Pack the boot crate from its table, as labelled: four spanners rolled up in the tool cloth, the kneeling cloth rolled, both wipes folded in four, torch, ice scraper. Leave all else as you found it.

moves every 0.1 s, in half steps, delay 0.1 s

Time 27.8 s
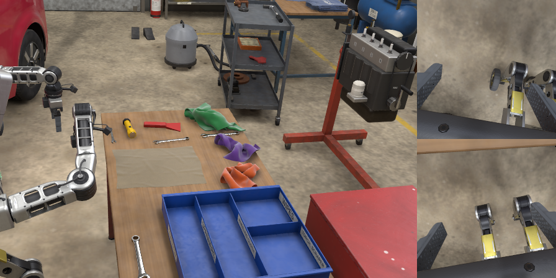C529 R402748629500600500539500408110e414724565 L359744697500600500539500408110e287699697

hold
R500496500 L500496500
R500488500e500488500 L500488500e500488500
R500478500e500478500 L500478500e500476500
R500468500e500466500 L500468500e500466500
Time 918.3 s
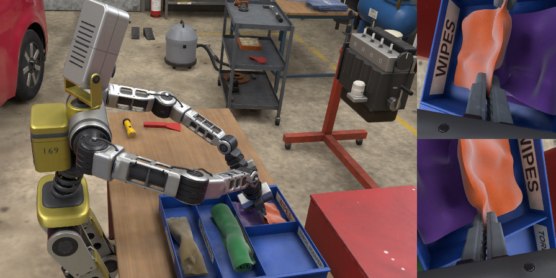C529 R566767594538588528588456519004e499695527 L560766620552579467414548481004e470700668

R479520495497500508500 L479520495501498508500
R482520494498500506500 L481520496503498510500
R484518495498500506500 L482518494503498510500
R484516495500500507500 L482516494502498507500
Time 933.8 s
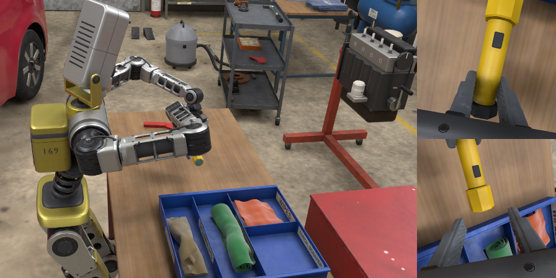C529 R504736641537589525588458520057e501674558 L501749667504595469402497478027e437685718

R491508533501500506500 L500500497497500510500
R489508532 L498500499497500510500
R490508530502500504500 L498500499497500510500
R492510531502500504500 L498498499497500510500
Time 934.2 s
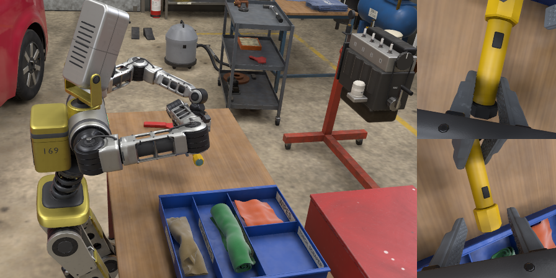C529 R503738648534590525590460520053e500676565 L501749667496594467403488479027e440685716

R499516524500500503500 L499498502
R504524515499500502503
R509528512500500500500
R508528513501498498494
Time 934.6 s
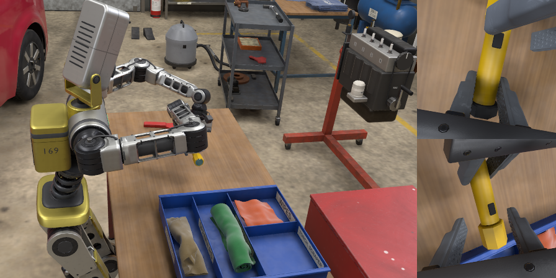C529 R502741653532591525591463519056e499679569 L501748667492594466404484479027e441685715

R508526513
R507524510500500500500
R505516506 L500498500499500502500
hold
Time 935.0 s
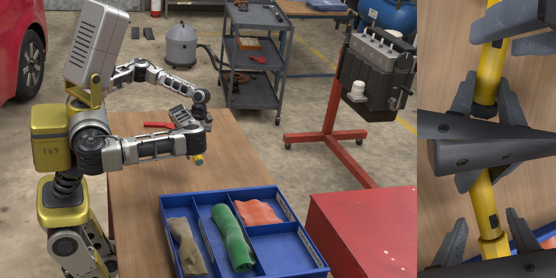C529 R504747655533591526590462520050e498682572 L501748667492594466404484479027e441685715

hold
hold
hold
hold
R500498500503498502503 L500500500502500494500
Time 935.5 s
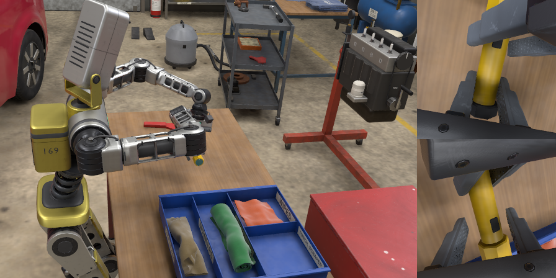C529 R504747656532591525590462520050e498683572 L501748667491594466404483479027e441685715

R500498500506498502496 L502500501504500488500
R502500501506498502500 L502500501503500485500
R502500504506498502500 L502500501502500487500
R503500502506496502500 L503500500502500487500
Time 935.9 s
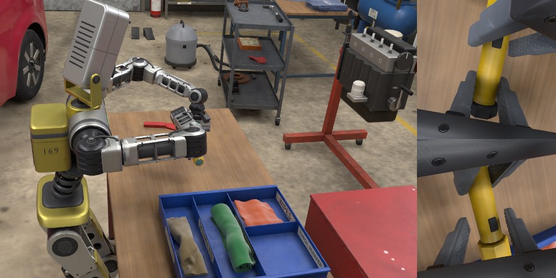C529 R504747656531591529591463520046e499684570 L501749667499595468403491479027e439685717

R502498501506496502500 L503500500504500488500
R500498500504498501500 L500500500503500492500
R500500500502500501503
hold
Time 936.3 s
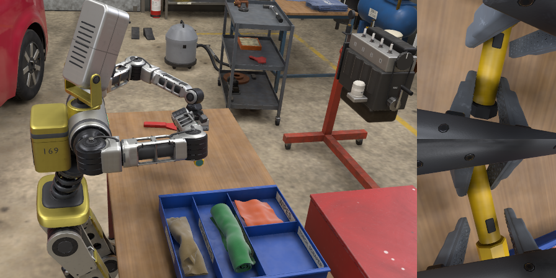C529 R505747656529590533591463520046e499684568 L502749667505595470402499479027e437685718

hold
R500500500500500500495
hold
hold
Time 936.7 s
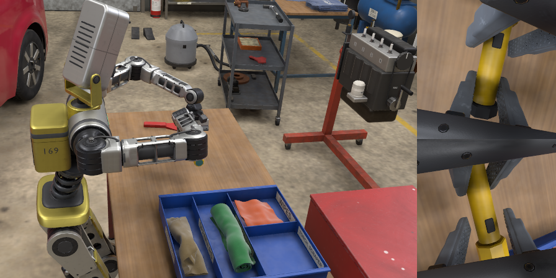C529 R505747656529590533591463520044e499685568 L502749667505595470402499479027e437685718

R500504500
R499506502500500500493
R499506502
R500502500500500500497
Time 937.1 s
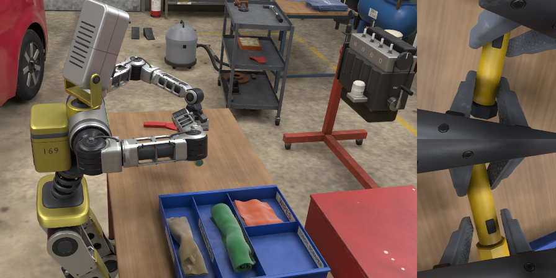C529 R505748656529590533591463520037e499685568 L502749667505595470402499478027e437685718

hold
R500500500500500500493
hold
R500500500500500500493
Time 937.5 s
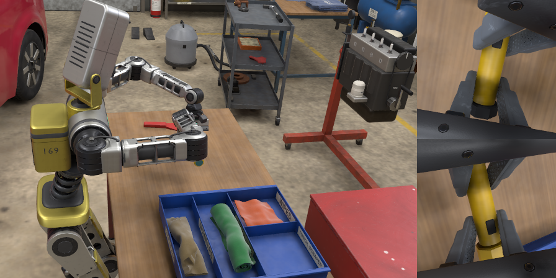C529 R505748656529590533591463520027e499685568 L502749667505595470402499479027e437685718

hold
R500500500500500500493
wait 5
L500500500500500500519
hold
hold
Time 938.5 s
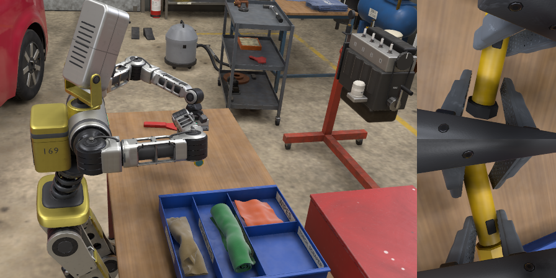C529 R505748656529590533591463520027e499685568 L502749667505595470402499479046e437685718

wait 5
L499492504500500500505
L495478514
L493466522498500499497e484482508
L495458526
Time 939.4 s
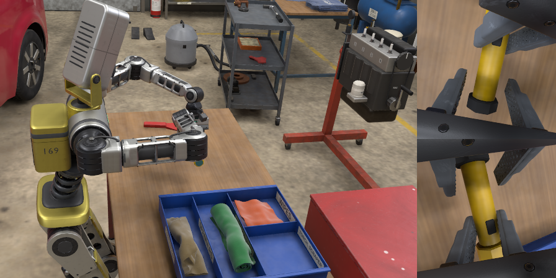C529 R505748656529590533591463520027e499685568 L501747668505595470402498479051e436684719

L496466522500500500500
L497482510
hold
hold
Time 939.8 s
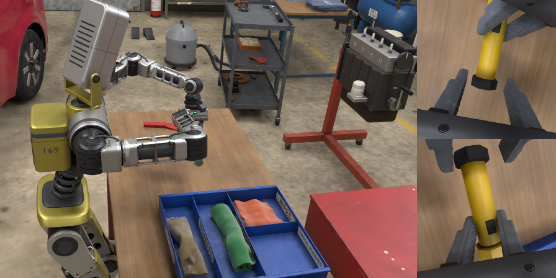C529 R505748656529590533591463520027e499685568 L501740673505595470402499479048e433681720

hold
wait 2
R517496477501500498500 L487500525500492500500
R533494455 L469498552498482499500
R541492444e514490441 L463498564497478498500
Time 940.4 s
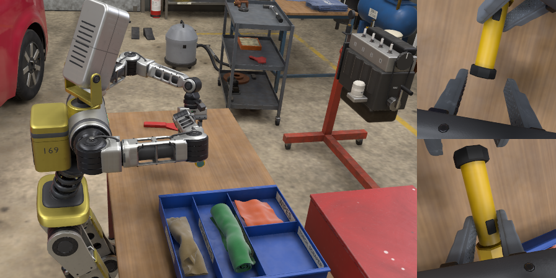C529 R507748653530589533591463520027e500685567 L499740676507595470403499475048e431681721

R540494445e510488445 L464498563497478498500
R540496445 L461500563498478499500
R541496444501500498500 L461500563498478499504
R541494444 L462500562497478498500
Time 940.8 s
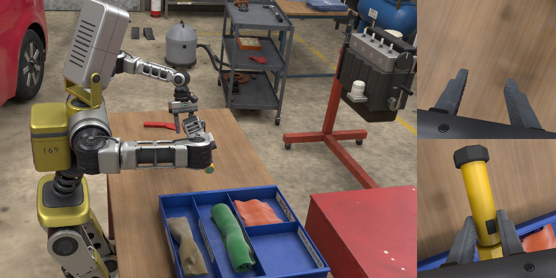C529 R516747641530589533591462520027e502683554 L491740690513594470409500459048e416683727

R543494445 L465500561497478498500
R542492446 L465500561498478499500
R541492444 L464500563498478499500
R541494444500500497500e494490451 L463500564498478499500
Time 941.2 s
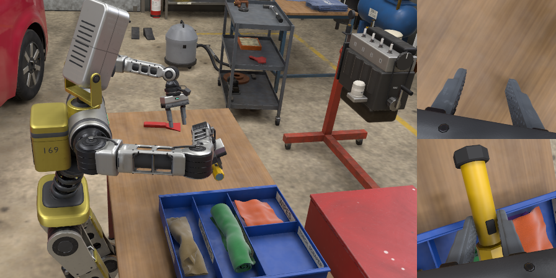C529 R524745629530589534590462520027e502683541 L483740703520593470417500445052e402684729

R543496445 L461500566497478498500e444506496
R546500444 L463506564498478496503
R550502442 L463514560500476497500
R549510439 L465522558498476499500
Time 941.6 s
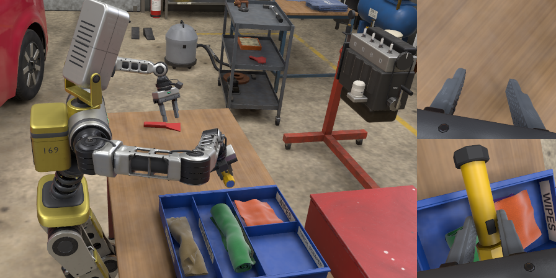C529 R534745617531589534590461520027e501681531 L475741717527592473427501432055e390685728

R551506443 L467518558498476499496
R551508443 L466516557500478497500
R553506445501500498500 L465516558500478497497
R553506445 L464518556500476497500
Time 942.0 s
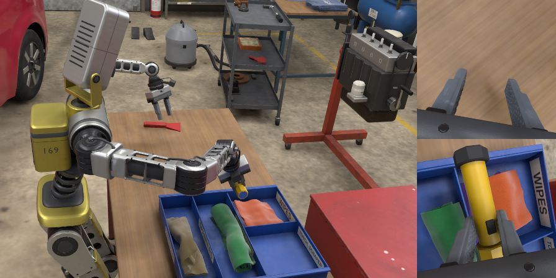C529 R544747605531589534590461520027e498683522 L468744730533592477440501420051e381686727

R550504445 L464518553500476497500e469506488
R549506444 L463518554500476497500e471508489
R549506444 L463518554500476497500e474506488
R550506442 L463516554500476497504e477504491
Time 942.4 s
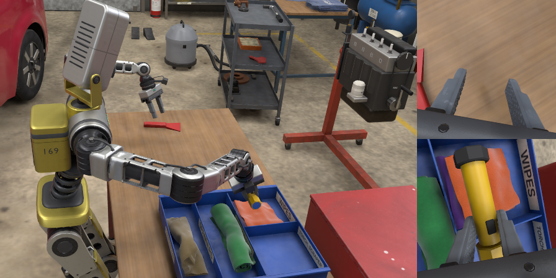C529 R555748592532588534590460520027e496686517 L461748741538591482455501411052e374687725

R550506442500502497500 L461518556497476498500e480504490
R551508443 L463518557497478498497
R553510445 L462516559500478497500
R551510443 L463518560500476497500
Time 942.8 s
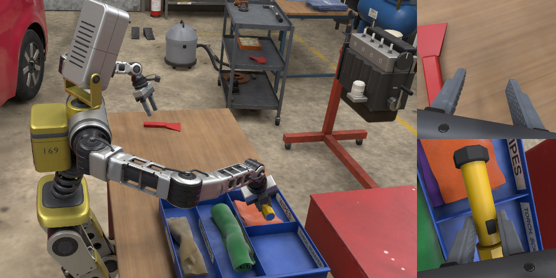C529 R566750580533588534589459519027e495688514 L453752754542590488471501404053e370688723

R549512444 L463520557500476497500
R539514457 L472524549500480497500
R525522469 L480526537500484500500
R521524475501500498500 L485528531500486500504
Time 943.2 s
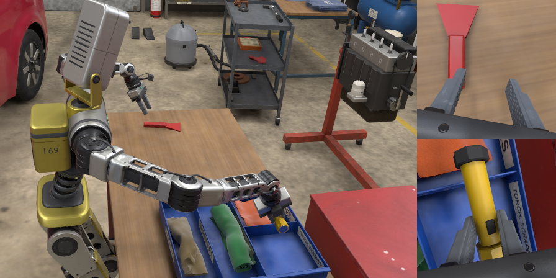C529 R575753570533588534589460519027e495691515 L446757765546589494486500401053e368688722

R522526474 L486526529501486498500
R521524475e503510512 L484528528501486498497
R521524475 L484528528500486500500
R521524475 L483528530500486500500
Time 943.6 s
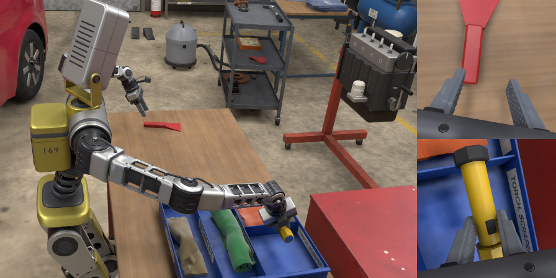C529 R579759564533588534589459519027e496695517 L443762771547589499497500400054e370688723

R519524477 L484524528501486498500
R512514487 L491514518
hold
L500500500500500500500
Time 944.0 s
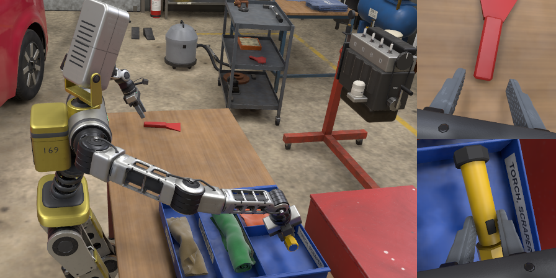C529 R582763560533588534589459519027e497698521 L441767776547588503504501400054e373688724

hold
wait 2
R503514500
R507530500
R507540500
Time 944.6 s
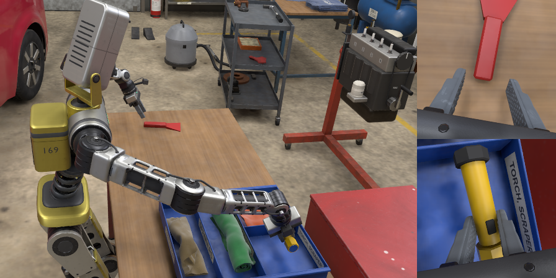C529 R583765560533588534589459519027e497698522 L441767776547588503504501400054e373688724

R506540499
R506538499
R506536502499500502500
R505522504
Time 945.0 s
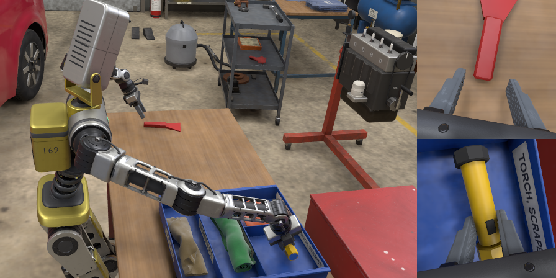C529 R584773560533588534589459519027e498704528 L441767776547588503504501400054e373688724

hold
hold
hold
hold
R500502500
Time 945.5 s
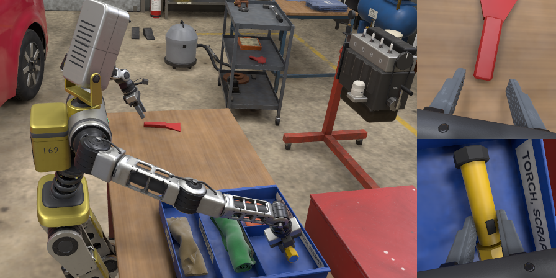C529 R585775561532588534589460519027e498706532 L441767776547588503504501400054e373688724

R500506500
R500510500
R498510499498500499500
R498508499
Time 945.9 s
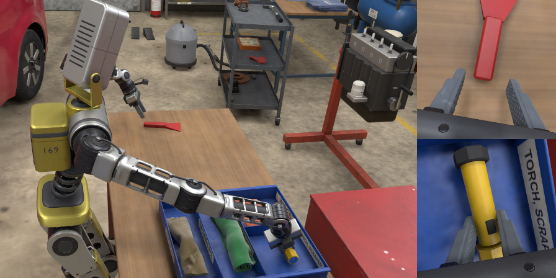C529 R585776561532588534589460519027e498706533 L441767776547588503504501400054e373688724

R501508498
R500508500
R499510502
R500508500
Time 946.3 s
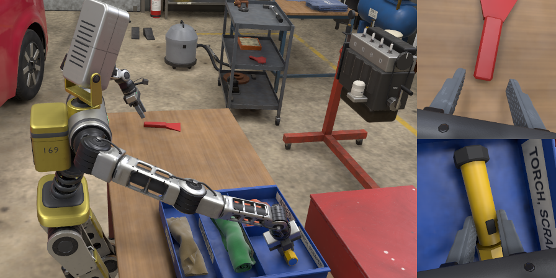C529 R584778561533588533589460520027e498708534 L441767776547588503504501400054e373688724

R500500500
hold
hold
hold
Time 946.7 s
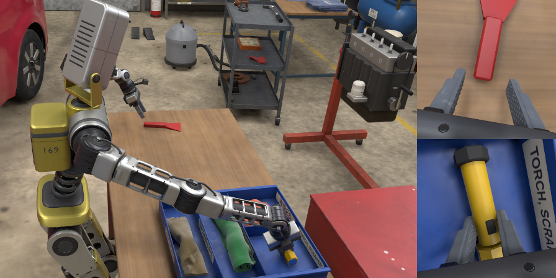C529 R584779561533588533589460520027e498708534 L441767776547588503504501400054e373688724

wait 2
R501498498501500498515
R501498498501500498510
R498496499502500501500
hold
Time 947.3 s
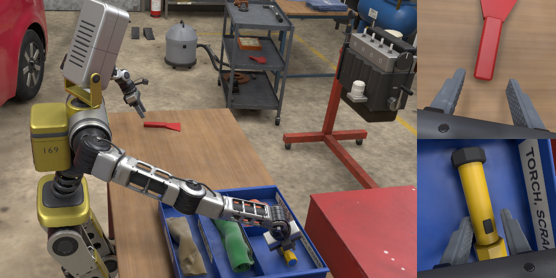C529 R585778560533588534589459520037e498708534 L441767776547588503504501400054e373688724

hold
R500496500
R495486496
R492474491500500500504
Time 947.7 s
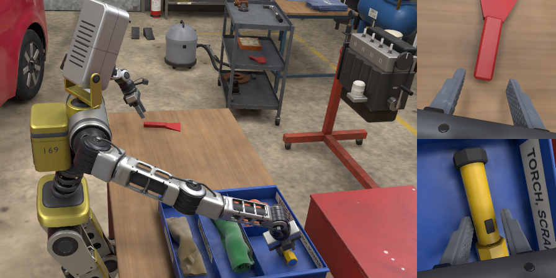C529 R584777560532588534589460520037e498707533 L441767776547588503504501400054e373688724

R488468486
R487468488
R488470489
R488468489
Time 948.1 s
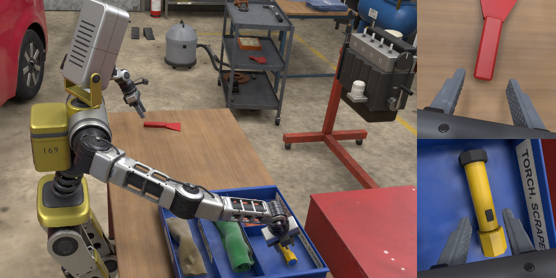C529 R581771558533588534589459519041e496703523 L441767776547588503504501400054e373688724

R480460490496502502500
R472448491491502506504
R469440492488504506500
R467442491487504508500e490454470
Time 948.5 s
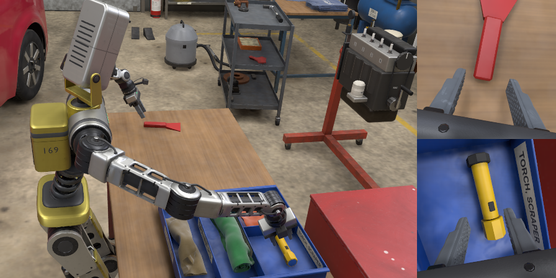C529 R577761556531590530590462520045e494698515 L441767776547588503504501400054e373688724

R467442491487504508500e491456476
R470446493490502507500e491462481
R481466496494502505500 Le498504499
R494490498498500503504
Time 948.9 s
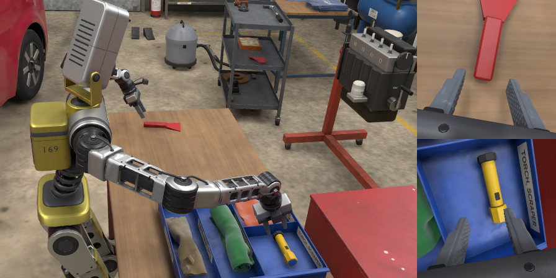C529 R570750554527594521593468520045e492689509 L441766776547588503504501400054e373687724

R500502500499500502500
R502498501500500500497
hold
R500500500
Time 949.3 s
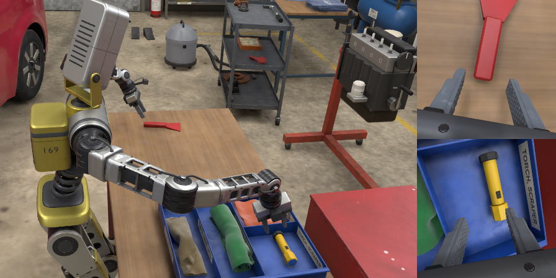C529 R570749554527594520593469520049e492688509 L441766776547588503504501400054e373688724

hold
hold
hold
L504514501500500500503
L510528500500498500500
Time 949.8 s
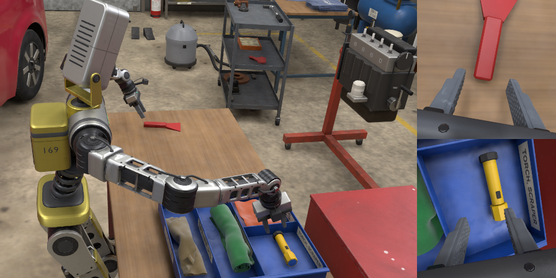C529 R570749554527594521593469520046e492688509 L441767776547588503504501400054e373688724

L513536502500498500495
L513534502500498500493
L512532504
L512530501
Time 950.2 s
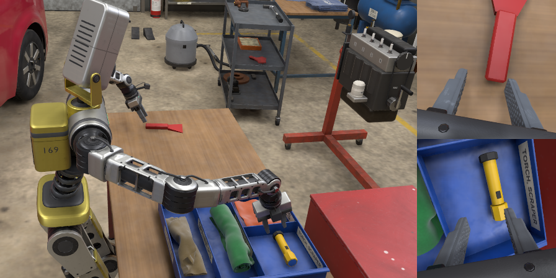C529 R570749554527594521593469520046e492688509 L443773776547588503505501400050e378688726

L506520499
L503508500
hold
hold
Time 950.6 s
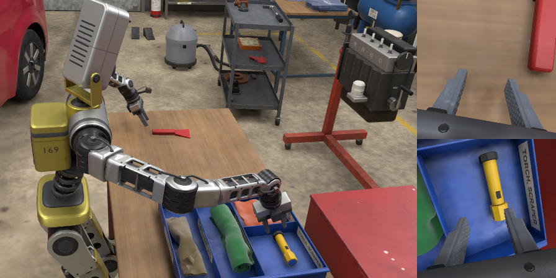C529 R570749554527594521593469520046e492688509 L445778776547588503506501400050e382689727

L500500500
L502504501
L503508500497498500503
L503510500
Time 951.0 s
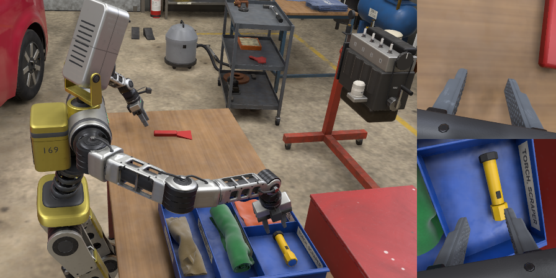C529 R570749554527594521593469520046e492688509 L445778776547588503506500400052e383689727

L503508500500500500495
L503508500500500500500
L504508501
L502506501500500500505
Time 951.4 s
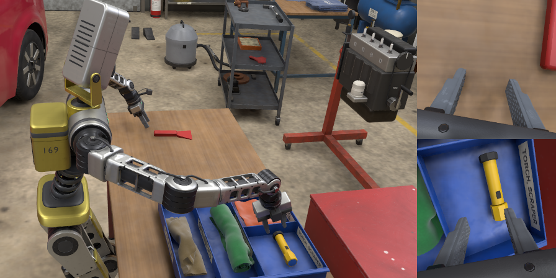C529 R570749554527594521593469520046e492688509 L446780776547588503506499400053e385689727

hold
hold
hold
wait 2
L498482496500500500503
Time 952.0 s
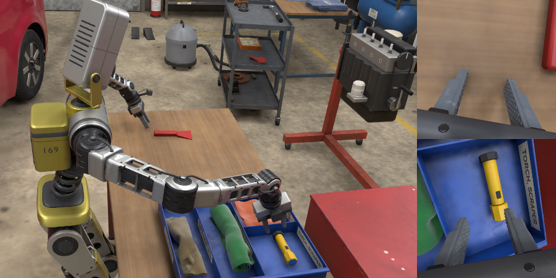C529 R570749554527594521593469520046e492688509 L446780776547588503506500400048e386689728

L496464492500500500506
L496458485
L501464478
L510472470500498500500
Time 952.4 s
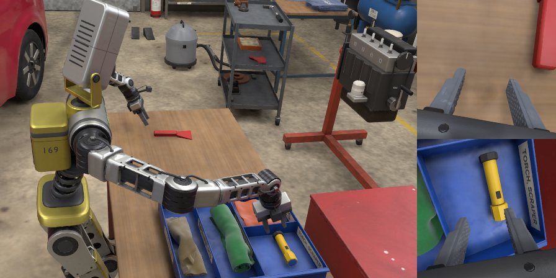C529 R570749554527594521593469520046e492688509 L445775774547588503506500400054e379688726

L516478465500498500505
L518486461500498500500
L521494461
L525500459500498500500
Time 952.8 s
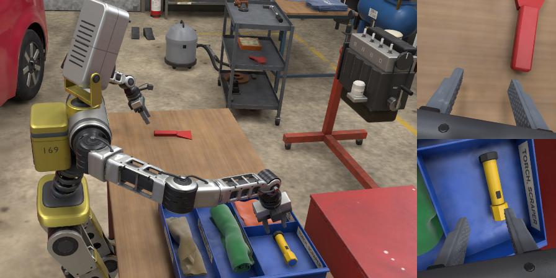C529 R570749554527594521593469520046e492688509 L448770767547588504508500400059e373688724

L525502459
L525504459500498500500
L524504463500498500504
L515504476
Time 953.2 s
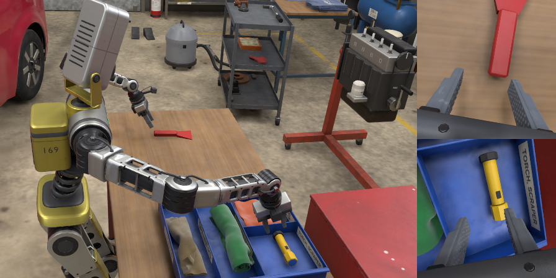C529 R570749554527594521593469520046e492688509 L453770759547588505509500400059e372687724

L506500492
L500500500498500499497
L500500500
hold
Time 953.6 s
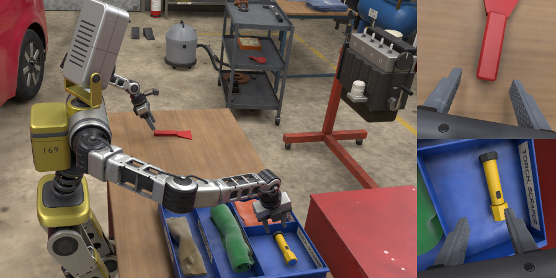C529 R570749554527594521593469520046e492688509 L455770756547588505510500400062e373687724

hold
hold
L502502501
L504506501
L506510499
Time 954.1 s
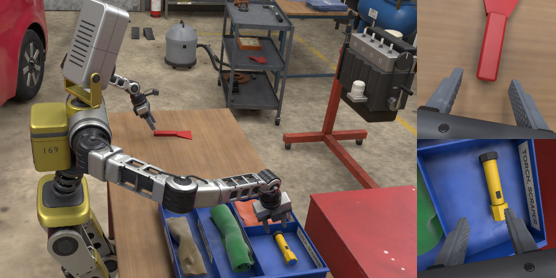C529 R570749554527594521593469520046e492688509 L455771756547588504510500400060e373687724

L506510499502500501503
L506510499
L507512498
L506512499500498500500
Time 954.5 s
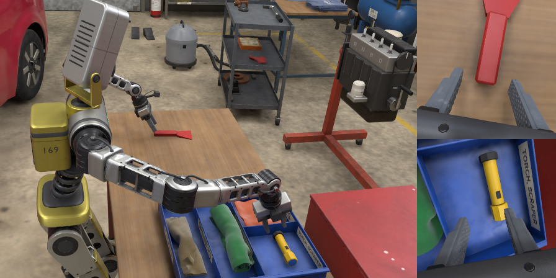C529 R570749554527594521593469520046e492688509 L456773756546588505510500400060e375687725

L506510499500498500503
L506510499500498500495
L506510499
L506510499
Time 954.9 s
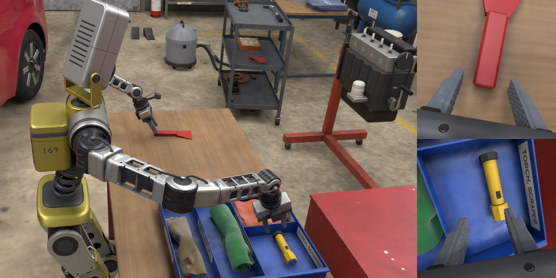C529 R570749554527594521593469520046e492688509 L458775755546588505511500401058e377688726

L506510499
L506512499
L504512501
L504510501500500500503
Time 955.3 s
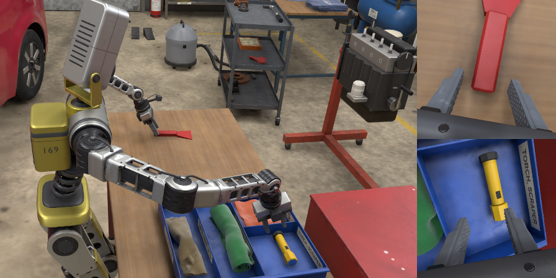C529 R570749554527594521593469520046e492688509 L459778755546588505511500401058e379688726

L506508502
L506510499
L504512501500500500495
L503510500
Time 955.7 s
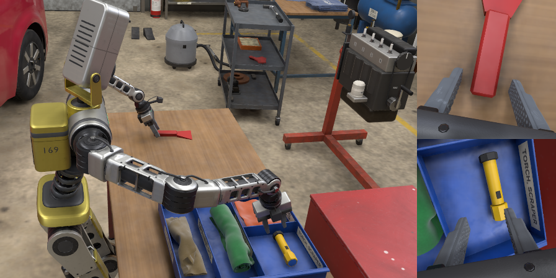C529 R570749554527594521593469520046e492688509 L460780755546588505511500401061e382688727

hold
hold
L500500500
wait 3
L499498502500500500493
